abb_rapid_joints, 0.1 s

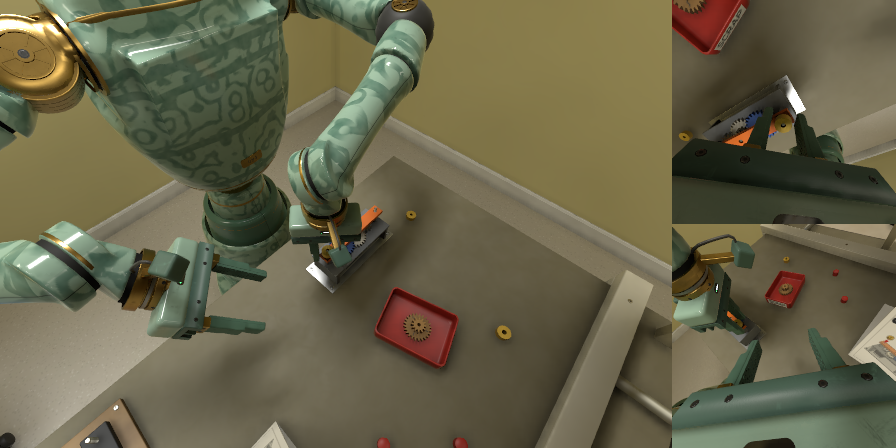R joints 49 74 -45 127 -114 50 -16, 484 -224 175, 51 58 -64, 75 -66 0, 66. L joints 101 -2 -104 79 -114 92 9, 471 -67 89, 1 1 -100, -70 -72 -1, 32. Torso joints 286. Base. Camera 677 -264 588, -39 42 -82, 73 68 0
T_ROB_R: MoveAbsJ [48.6,74.2,-44.7,127.0,-114.0,50.5,-15.9], vmax, fine, tool0;
T_ROB_R: g_MoveTo 65.9;
T_ROB_L: MoveAbsJ [100.6,-1.9,-104.0,78.6,-114.0,91.6,8.6], vmax, fine, tool0;
T_ROB_L: g_MoveTo 31.6;
Set_torso [285.5];
Set_base [0.0,0.0,0.0];

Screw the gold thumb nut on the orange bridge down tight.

T_ROB_R: MoveAbsJ [48.5,74.1,-44.7,126.9,-113.9,50.4,-16.0], vmax, fine, tool0;
T_ROB_L: MoveAbsJ [98.5,-1.3,-101.4,78.8,-117.8,94.4,36.6], vmax, fine, tool0;
T_ROB_L: g_MoveTo 30.5;
Set_base [0.1,0.0,0.0];
